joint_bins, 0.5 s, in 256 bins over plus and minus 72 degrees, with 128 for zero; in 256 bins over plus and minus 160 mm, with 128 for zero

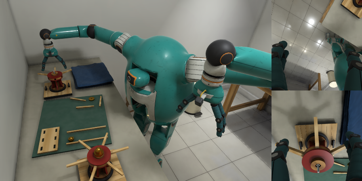R joints -22 86 29 78 -91 92 9, 246 -692 147, -2 1 -100, -88 48 2, 126, tips 0 -75 146, 12 73 147, -12 73 147. L joints 117 110 -80 125 -58 105 -48, 271 368 367, 0 0 -100, 0 -100 0, 126, tips 0 75 145, 12 -74 147, -12 -74 147. Torso joints 486. Base. Camera 769 502 792, -63 -53 -57, -66 75 4

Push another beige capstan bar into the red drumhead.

124 131 139 141 132 136 92 212 128 140 128 128 116 128 128 115 128 128 128 128 128 128 128 128 255 128 128 128 128 128 128 128 128 128 128 128 128 128
